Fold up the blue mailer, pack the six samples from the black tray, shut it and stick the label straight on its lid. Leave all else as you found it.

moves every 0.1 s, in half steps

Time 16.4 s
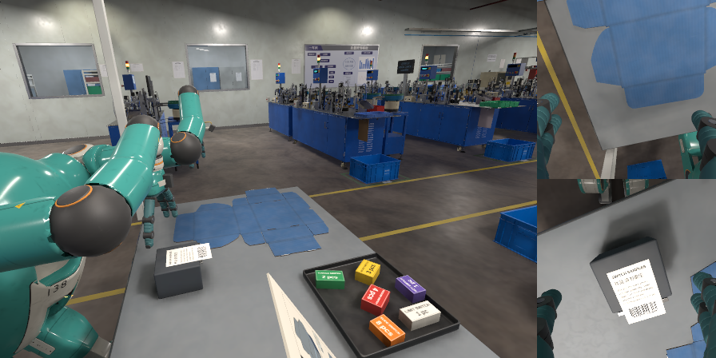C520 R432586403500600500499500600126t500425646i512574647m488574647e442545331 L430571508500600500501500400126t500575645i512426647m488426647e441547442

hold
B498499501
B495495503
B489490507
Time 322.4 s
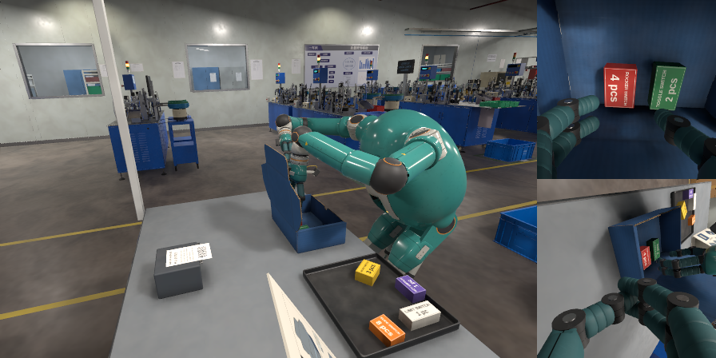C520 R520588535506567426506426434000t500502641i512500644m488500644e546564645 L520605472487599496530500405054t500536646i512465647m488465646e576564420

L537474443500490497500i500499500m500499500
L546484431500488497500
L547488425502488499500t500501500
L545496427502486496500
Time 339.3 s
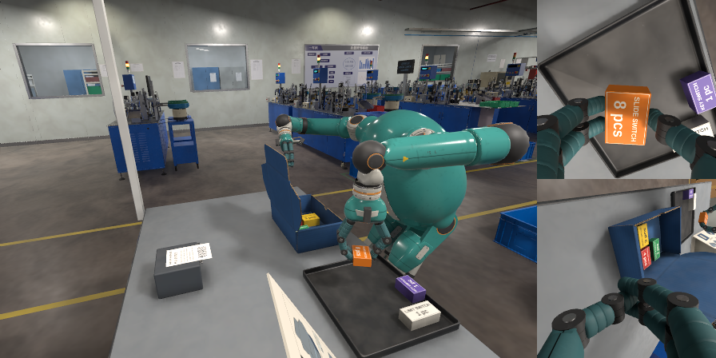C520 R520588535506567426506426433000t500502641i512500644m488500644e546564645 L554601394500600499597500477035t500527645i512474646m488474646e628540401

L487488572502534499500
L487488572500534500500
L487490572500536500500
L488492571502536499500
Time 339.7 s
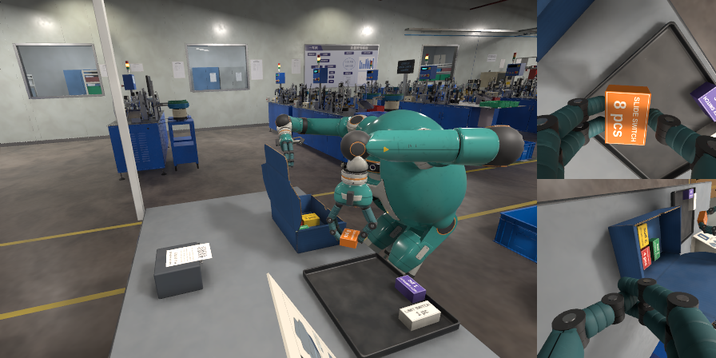C520 R520588535506567426506426433000t500502641i512500644m488500644e546564645 L551599410500600499588500453035t500527645i512474646m488474646e625542401

L489496568502534499500e474510499
L487500567500534500500e473508500
L486502565500534500500
L488502564502536499500
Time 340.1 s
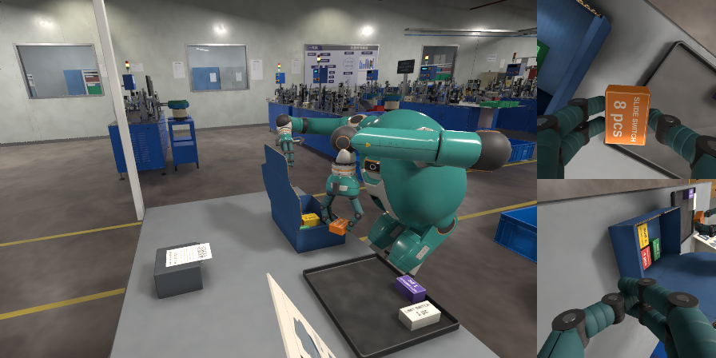C520 R520588535506567426506426433000t500502641i512500644m488500644e546564645 L548599425500600499573499432035t500527645i512474646m488474646e619545401

L489500563502536499500
L489500563500534500500
L488500564500534500500
L486498565502534499500
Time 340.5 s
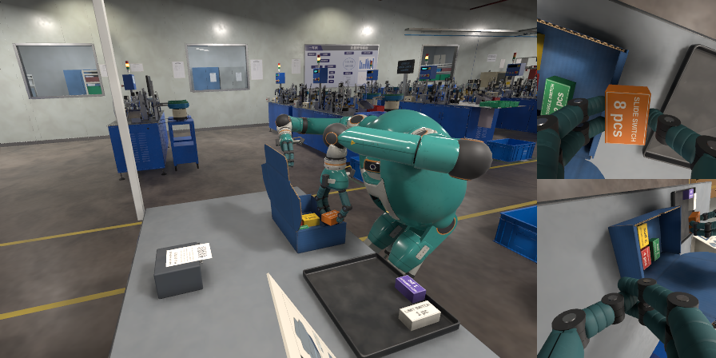C520 R520588535506567426506426433000t500502641i512500644m488500644e546564645 L546599438500600499552499415035t500527645i512474646m488474646e610549402

L485500566502534499500
L483504570501526502500
L481510574501518502500
L481518569500514500500e441522524
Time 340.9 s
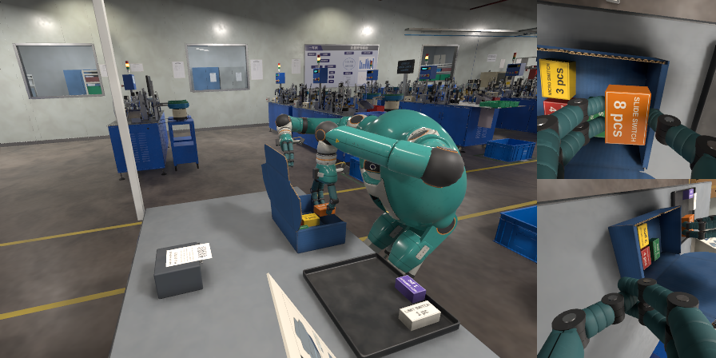C520 R520588535506567426506426433000t500502641i512500644m488500644e546564645 L542599454500600500534500406035t500527645i512474646m488474646e598554406

L485530556500510500500e452520523
L490550537e472526513
L494566519e489528506
L500582507
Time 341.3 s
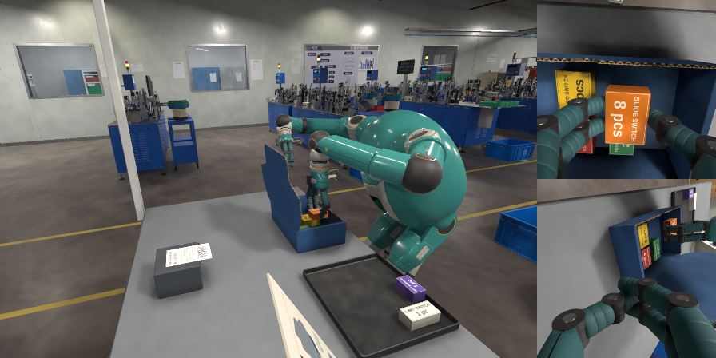C520 R520588535506567426506426433000t500502641i512500644m488500644e546565645 L540610462500600499530499405035t500527645i512474646m488474646e591560409

L500572503
L500560500
L500540500500502500500
L500520500
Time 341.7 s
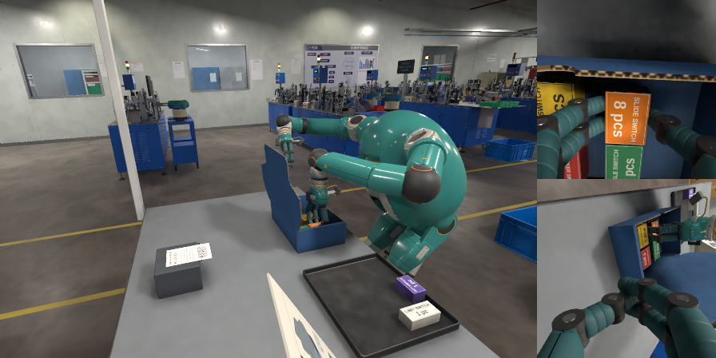C520 R520588535506567426506426433000t500502641i512500644m488500644e546564645 L540623463500600500530500405035t500527645i512475646m488474646e591566409

hold
hold
Lt500492498i500506499m500507498
Lt500497500i500502500m500502500
Lt500501500i500499500m500499500
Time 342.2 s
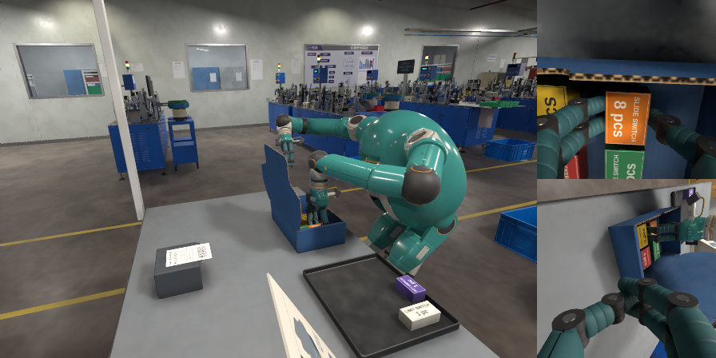C520 R520588535506567426506426433000t500502641i512500644m488500644e546564645 L540623463500600500529500404036t500527645i512474647m488474646e591566409

Lt500502500i500498500m500498500
Lt500503500i500497500m500496500
Lt500503500i500496500m500496500
hold
hold
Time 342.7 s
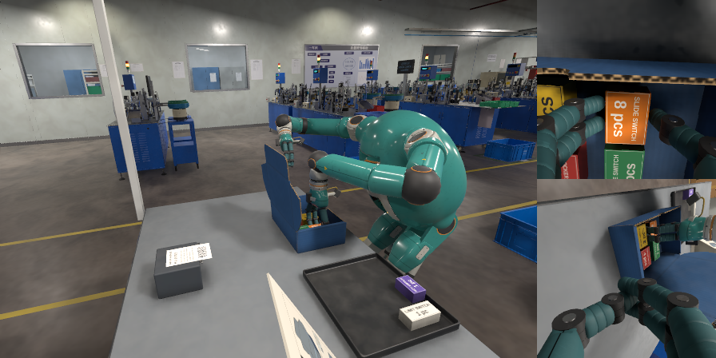C520 R520588535506567426506426433000t500502641i512500644m488500644e546564645 L540623463500600500529500404044t500531646i512470647m488470647e591566409

hold
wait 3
L500486500
L500466500
L500442497
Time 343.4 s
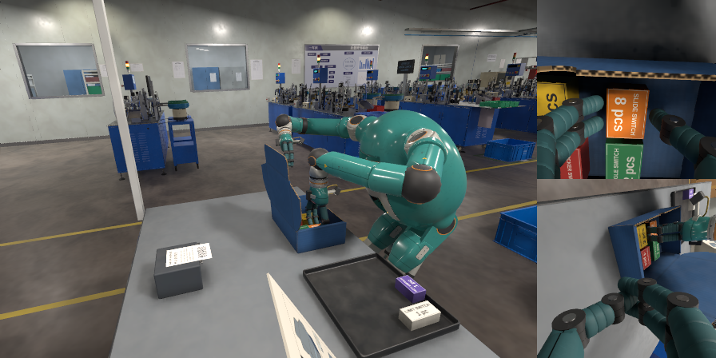C520 R520588535506567426506426433000t500502641i512500644m488500644e546564645 L540620463500600500529500404045t500531646i512469647m488469647e591565409

L504426495500498500500t500501500i500499500m500499500
L506428488500494500500t500502500
L510440477500490500500t500503500i500497500m500497500
L520456453500480500500
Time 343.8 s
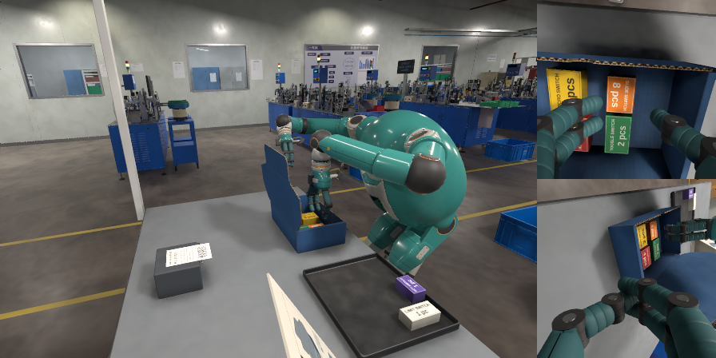C520 R520588535506567426506426434000t500502641i512500644m488500644e546564645 L541605460500600500533500406047t500533645i512468647m488468647e593558408

L526468431500472500500t500503500i500497500m500497500
L527480422499468498500
L525488426500468500500t500503500i500497500m500497500e566466481
L522494436500468500500e562466486
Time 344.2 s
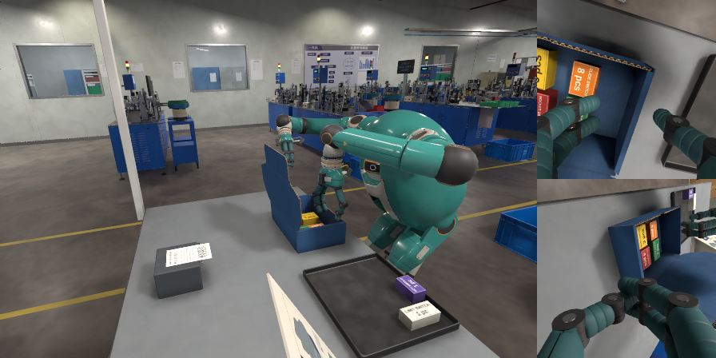C520 R520588535506567426506426433000t500502641i512500644m488500644e546564645 L547600445500600500553500415053t500536645i512466647m488466647e608551402

L521496442500466500500t500504500i500496500m500496500
L522500449500466500500t500503500
L520494450500468500500t500503500i500496500m500496500
L522500449499468498500t500502500
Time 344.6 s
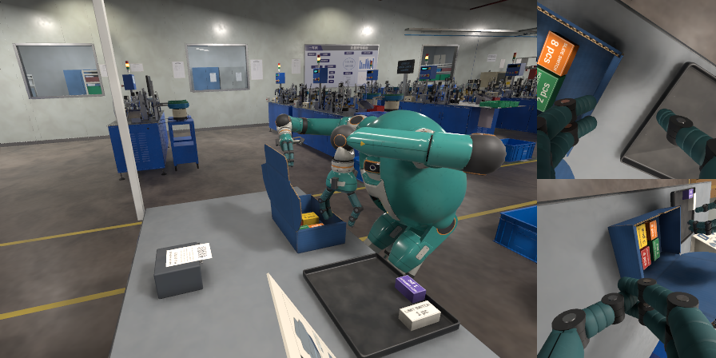C520 R520587535506567426506426434000t500502641i512500644m488500644e546564645 L551600433500600500573500431060t500539645i512462647m488462647e619545401

L522500449500466500500t500503500i500497500m500497500
L522500449500466500500
L522498446500468500500t500503500i500497500m500497500
L523500443500468500500
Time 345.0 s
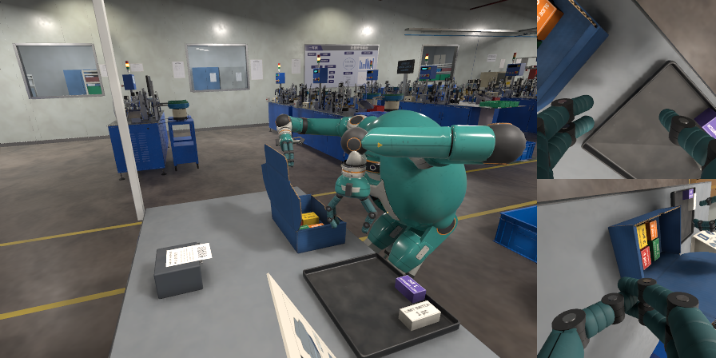C520 R520588535506567426506426434000t500502641i512500644m488500644e546564645 L556600421500600500587500451066t500542645i512459647m488459647e628540401

L524502442500466500500t500504500i500497500m500497500
L526504441500466500500t500503500
L527506440500468500500t500504500i500496500m500496500
L528508437500468500500t500502500i500497500m500497500
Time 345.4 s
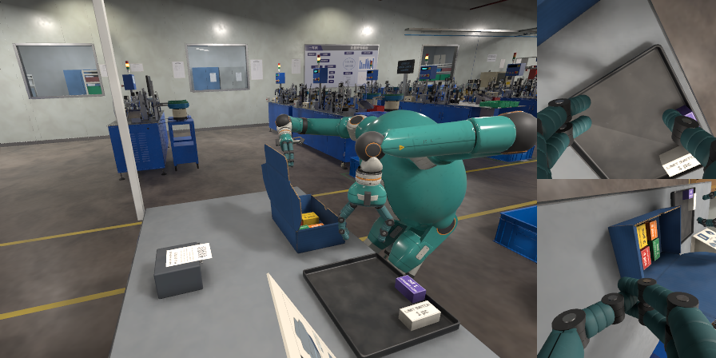C520 R520588535506567426506426434000t500502641i512500644m488500644e546564645 L562600409500600500597500475072t500545645i512456647m488456647e636534403

L528510434498468501500t500503500i500496500m500496500
L530510433500466500500
L530510433500466500500t500503500i500497500m500497500
L530512433500470500500
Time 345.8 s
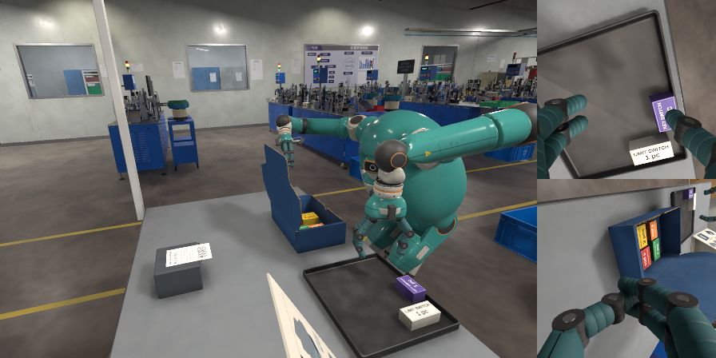C520 R520588535506567426506426434000t500502641i512500644m488500644e546564645 L568603394500600500600500500078t500548645i512453647m488453647e640530405

L529514431497472500500t500502500i500498500m500498500
L529516431497474500500
L529520431500478500500t500502500i500498500m500498500
L529524428500480500500t500502500
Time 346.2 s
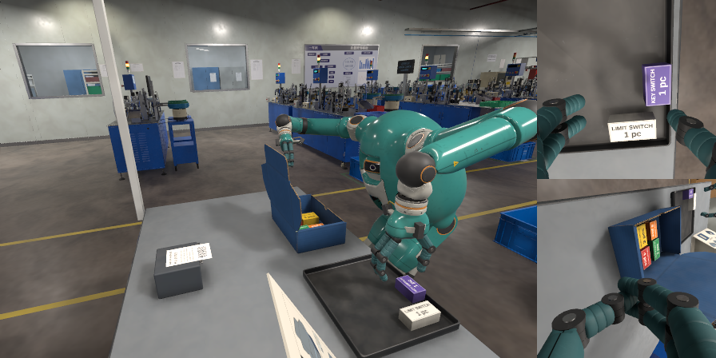C520 R520588535506567426506426434000t500502641i512500644m488500644e546564645 L574606379500600500598500519082t500550646i512451647m488451647e642529406

L527526430500480500500t500502500i500498500m500498500
L523522443500484500500
L514516462498488501500
L507508482
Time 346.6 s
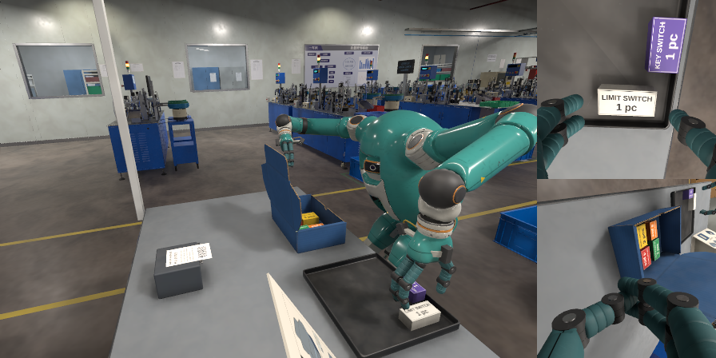C520 R520588535506567426506426433000t500502641i512500644m488500644e546564645 L579611367500600500595500531085t500552646i512449647m488449647e640531405

hold
hold
L500508500
L498516501t500499500i500501500m500501500
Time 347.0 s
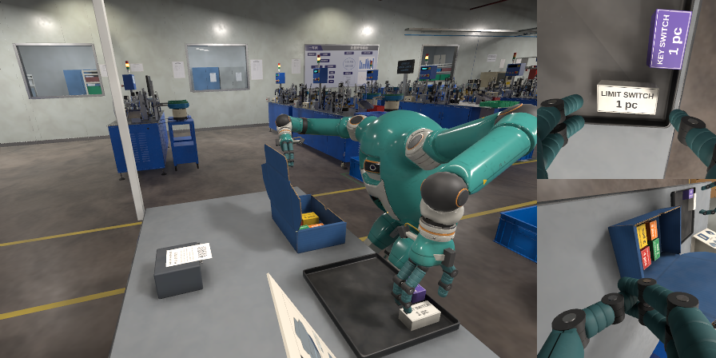C520 R520588535506567426506426433000t500502641i512500644m488500644e546564645 L579612366500600500595501531085t500552646i512449647m488449647e640531405

L498526504502500499500
L498532504t500498500
L497536502t500499500
L498536501
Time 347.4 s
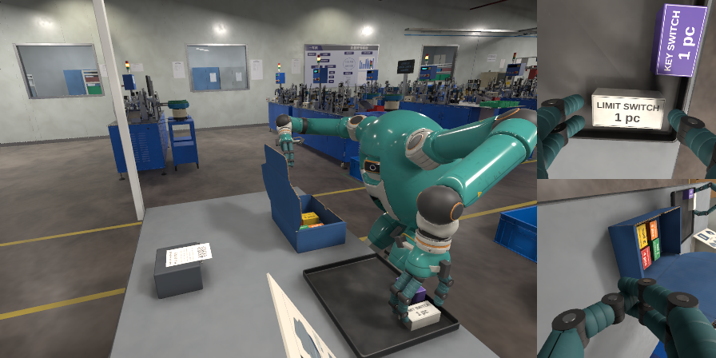C520 R520588535506567426506426433000t500502641i512500644m488500644e546564645 L579619367500600500595500531083t500550645i512450647m488450647e638533404

L500530500
L500520500
hold
hold
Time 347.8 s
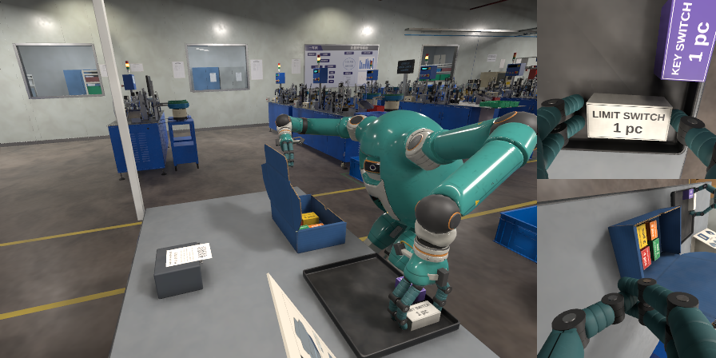C520 R520588535506567426506426433000t500502641i512500644m488500644e546564645 L579623367500600500595500531083t500550645i512450647m488450647e637535403

L500500500
hold
Lt500497500i500504500m500504500
Lt500490500i500511500m500511500
Lt500497500i500503500m500502500
Li500502500m500502500
Li500502500m500502500
Lt500496500i500506500m500506500
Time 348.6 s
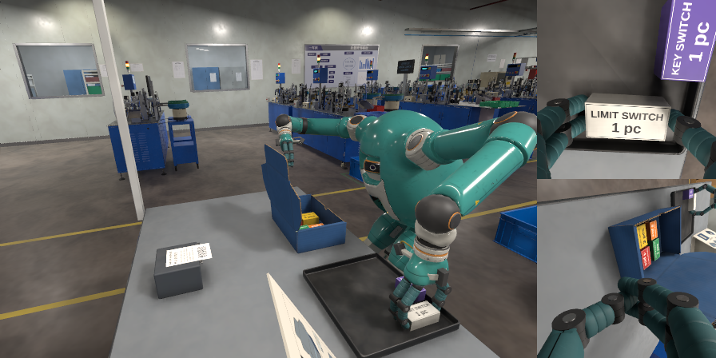C520 R520588535506567426506426433000t500502641i512500644m488500644e546564645 L579623367500600500595500531074t500547646i512456647m488456647e637535403

Lt500491499i500510499m500510499
Lt500490499
Lt500488499i500510499m500510499
Lt500487499
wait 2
L500484500
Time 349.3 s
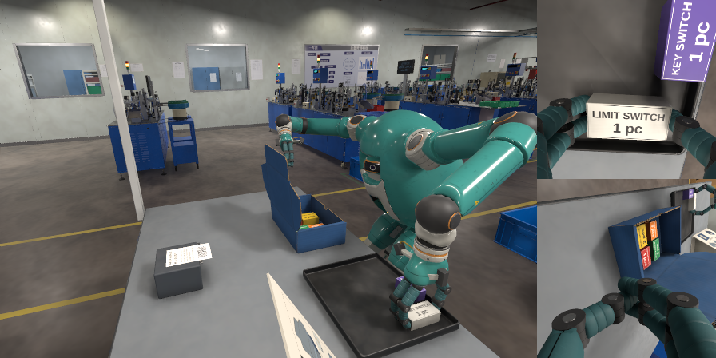C520 R520588535506567426506426433000t500502641i512500644m488500644e546564645 L579623367500600500595500531070t500546645i512458646m488458646e637535403

L500466500
L498450504
L496442511
L484446532
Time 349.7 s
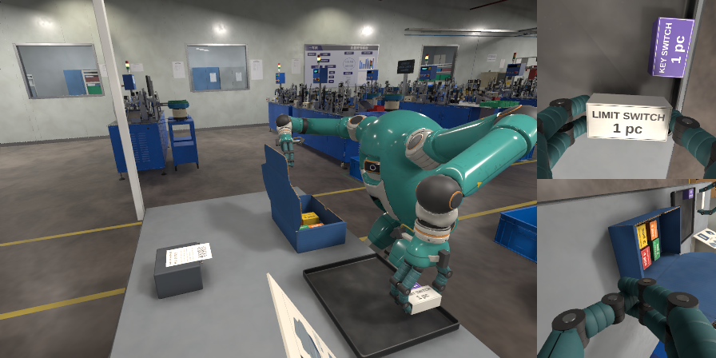C520 R520588535506567426506426433000t500502641i512500644m488500644e546564645 L578612369500600500595500531070t500546645i512458646m488458646e639532405

L475456554499502498500
L469468565e506498501
L466474568e500504497
L465478566
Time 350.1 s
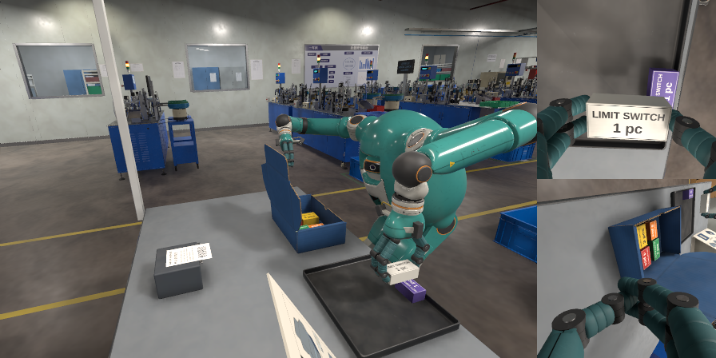C520 R520587535506567426506426433000t500502641i512500644m488500644e546564645 L571605383501600499595500530070t500546645i512458646m488458646e641530405

L466482565
L466482565
L466482568
L466484568
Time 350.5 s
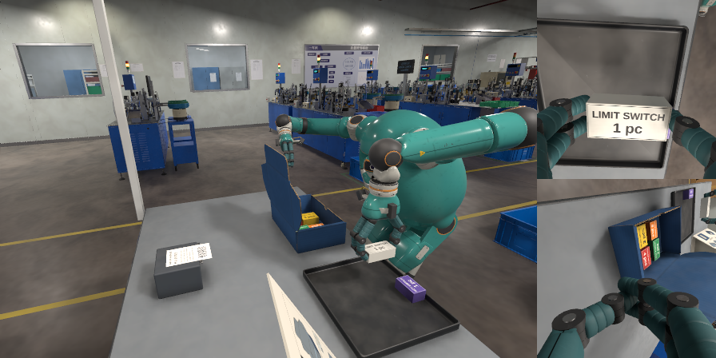C520 R520588535506567426506426433000t500502641i512500644m488500644e546564645 L564601397501600499595500530070t500546645i512458646m488458646e638532404

L465484566
L463486567
L463490567
L464492569503502500500
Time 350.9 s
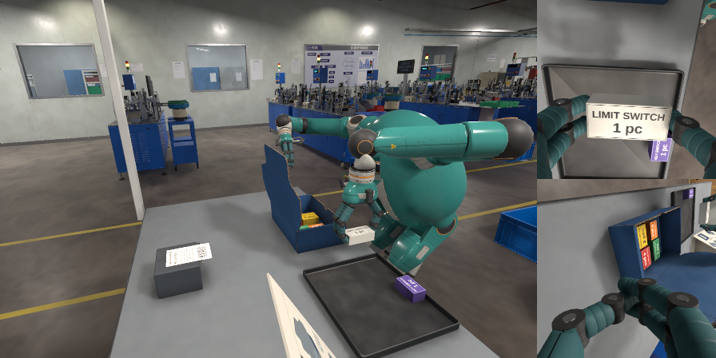C520 R520588535506567426506426433000t500502641i512500644m488500644e546564645 L556598412501600500595500530070t500546645i512458646m488458646e631538402

L466494568
L466496568
L467500567
L466500568e442528503
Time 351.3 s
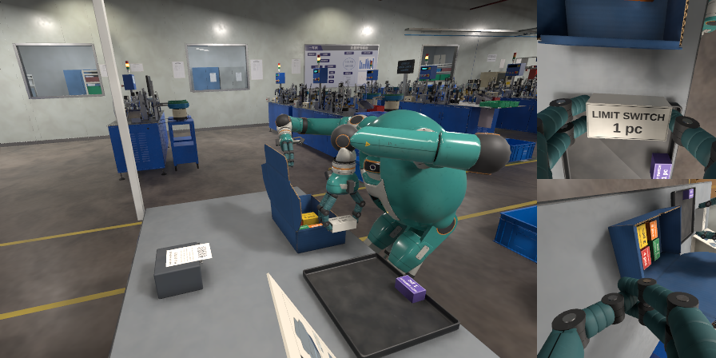C520 R520588535506567426506426433000t500502641i512500644m488500644e546564645 L549598426501600500595499530070t500546645i512458646m488458646e620545401

L466500568
L467498569
L468500571
L468500571
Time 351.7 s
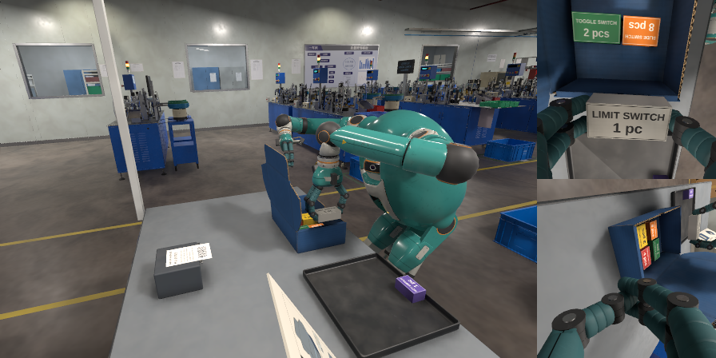C520 R520588535506567426506426433000t500502641i512500644m488500644e546564645 L541598442501600500596499530070t500546645i512458646m488458646e606551403

L468500571
L469500568
L470502570
L471500569
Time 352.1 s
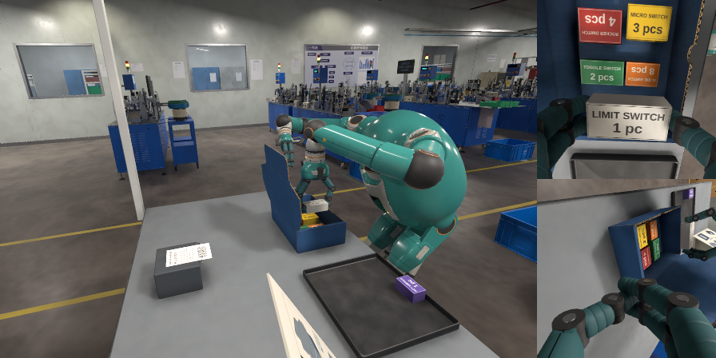C520 R520588535506567426506426433000t500502641i512500644m488500644e546564645 L535598457501600500596499530070t500546645i512458646m488458646e591556409

L473500570
L472502573e441498541
L471506579e442486546
L473506580e444490549
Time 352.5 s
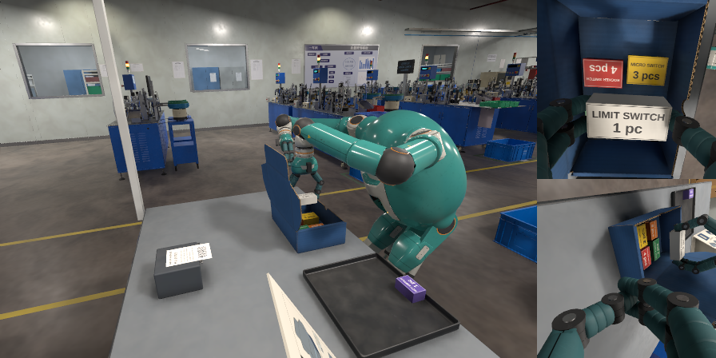C520 R520588535506567426506426433000t500502641i512500644m488500644e546564645 L528599473501600500595499530070t500546645i512458646m488458646e578556418

L473512578e445504551
L478518564e456510545
L484526549
L490544530
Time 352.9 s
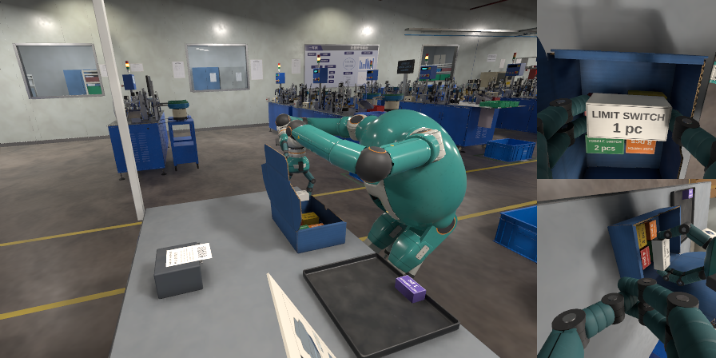C520 R520587535506567426506426433000t500502641i512500644m488500644e546564645 L524603486501600500596499530070t500545645i512458646m488458646e569558427

L496572515500502500500
L499576506
L501572502
L501558502
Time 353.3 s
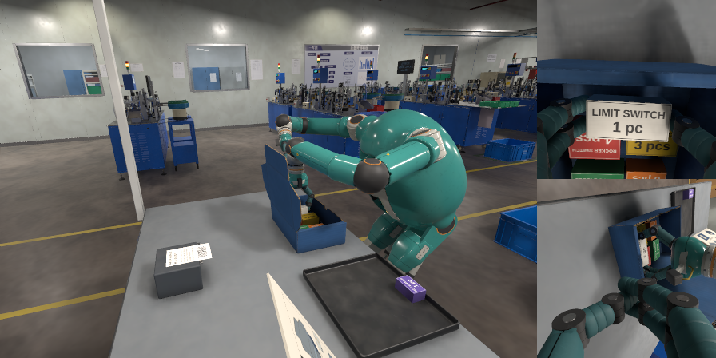C520 R520588535506567426506426433000t500502641i512500644m488500644e546564645 L524617487501600500596499529070t500545645i512458646m488458646e568566428

L500542500
L499524498
hold
L500504500
hold
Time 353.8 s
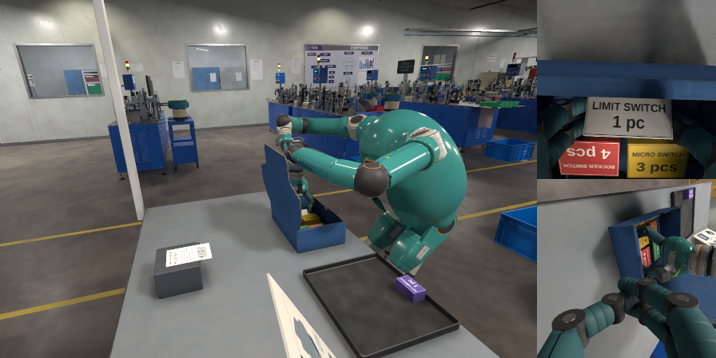C520 R520587535506567426506426433000t500502641i512500644m488500644e546564645 L524623487500600500596500529069t500545645i512459646m488458646e569569428

L500500500
hold
hold
hold
L500500500
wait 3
Lt500489500
Lt500495500i500504500m500504500
Lt500501500i500499500m500499500
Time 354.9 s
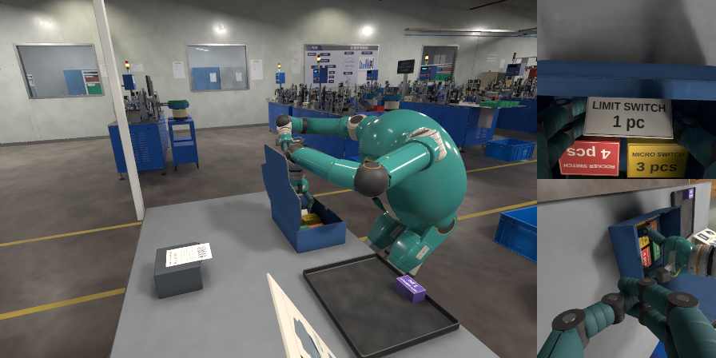C520 R520588535506567426506426433000t500502641i512500644m488500644e546564645 L524622487501600500596499529070t500546645i512459646m488458646e569569428

Lt500501500i500498500m500498500
Lt500503500i500497500m500497500
Lt500503500i500496500m500496500
Lt500504500
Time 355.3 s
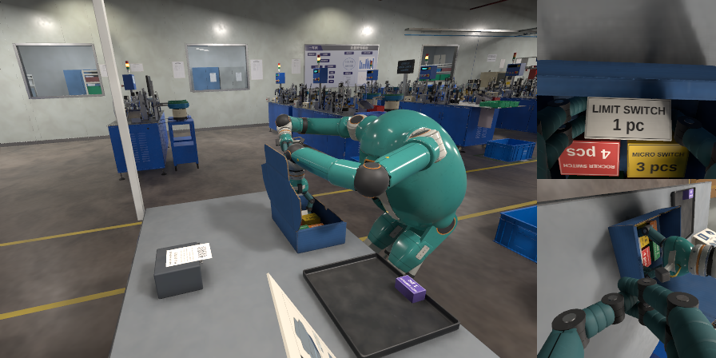C520 R520588535506567426506426433000t500502641i512500644m488500644e546564645 L524623487501600500596499529076t500548645i512456646m488455646e569569428

Lt500502500i500496500m500497500
Lt500500501m500498500
Lt500499500
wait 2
L500486500
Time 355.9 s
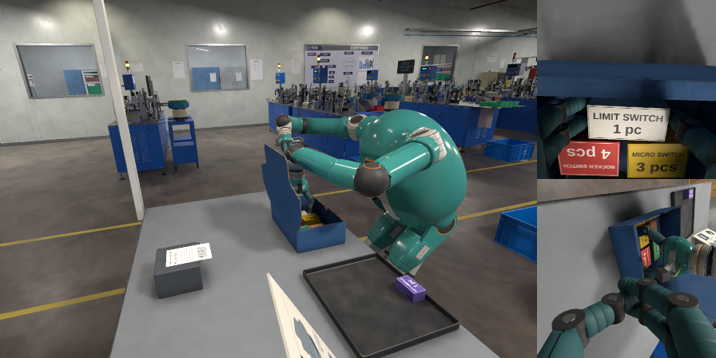C520 R520588535506567426506426433000t500502641i512500644m488500644e546564645 L524623487501600500596499529080t500549645i512452646m488453646e569569428

L501470502
L500444500
L502424496
L508424484500502500500
